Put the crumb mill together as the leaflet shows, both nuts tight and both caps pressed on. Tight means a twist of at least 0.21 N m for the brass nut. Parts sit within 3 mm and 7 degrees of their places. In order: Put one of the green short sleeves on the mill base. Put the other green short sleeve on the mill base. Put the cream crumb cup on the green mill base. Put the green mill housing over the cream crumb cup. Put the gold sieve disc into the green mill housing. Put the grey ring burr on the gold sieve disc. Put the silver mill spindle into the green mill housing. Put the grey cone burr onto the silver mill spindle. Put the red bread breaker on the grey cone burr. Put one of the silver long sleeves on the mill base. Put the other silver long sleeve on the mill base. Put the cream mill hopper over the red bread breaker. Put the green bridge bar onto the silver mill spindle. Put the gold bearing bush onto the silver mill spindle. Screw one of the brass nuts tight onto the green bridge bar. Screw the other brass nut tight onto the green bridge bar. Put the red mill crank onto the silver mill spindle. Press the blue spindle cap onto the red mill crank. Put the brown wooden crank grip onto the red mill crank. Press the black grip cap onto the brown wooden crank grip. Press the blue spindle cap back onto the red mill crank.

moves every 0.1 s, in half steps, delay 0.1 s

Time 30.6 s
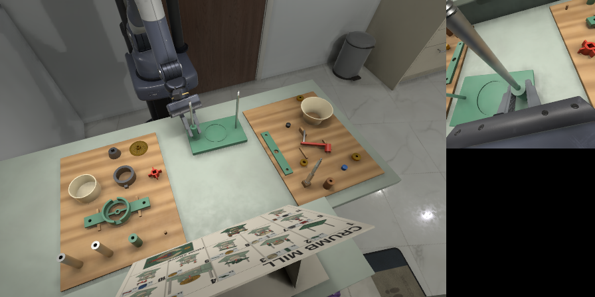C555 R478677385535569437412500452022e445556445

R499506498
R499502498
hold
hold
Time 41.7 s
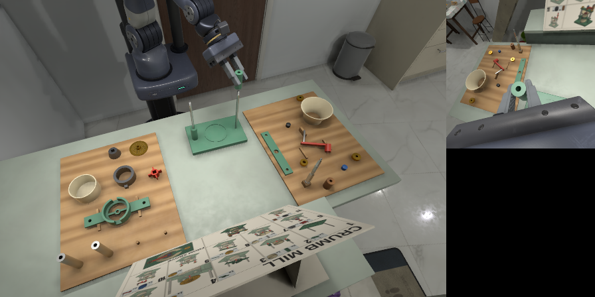C555 R517628397554568450432500427022e431546475

R498512501
R497504500
R497500500
hold
hold
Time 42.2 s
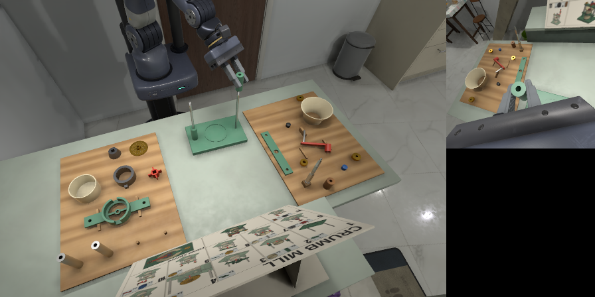C555 R518630397554568450432501427022e432546475

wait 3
R496498498
hold
hold
R499500498
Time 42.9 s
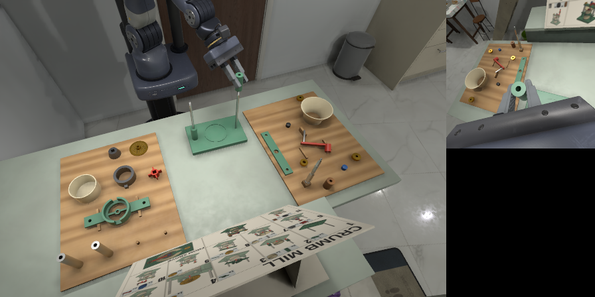C555 R517630397554568450432501427022e432546475

hold
hold
R498500501500498500500
hold
R498504501
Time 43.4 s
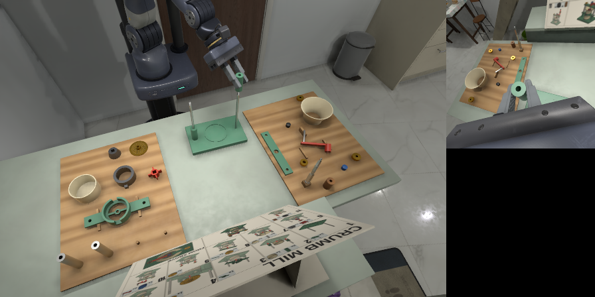C555 R517630397554568451432500426022e432546474

R498508501500498503500
R497510503
R497512500
R497516500
